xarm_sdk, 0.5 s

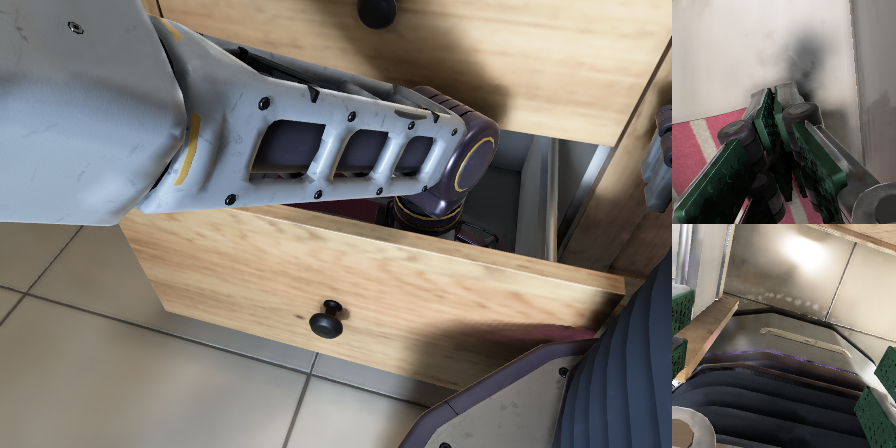R 347 53 346, 0 0 -100, 0 -100 0, 112. L 355 278 121, 2 0 -100, -100 -8 -2, 2. Camera 26 261 616, 62 21 -75, 29 -96 -2
right.set_servo_cartesian([347.2, 53.3, 345.9, 179.9, 0.1, 0.0])
right.set_gripper_position(849)
left.set_servo_cartesian([354.9, 278.0, 121.3, -178.9, -0.2, -85.4])
left.set_gripper_position(15)

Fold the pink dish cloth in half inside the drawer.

right.set_servo_cartesian([347.1, 53.5, 345.9, 179.9, 0.1, 0.0])
left.set_servo_cartesian([383.6, 281.6, 172.0, -167.7, 0.9, -88.0])
left.set_gripper_position(0)
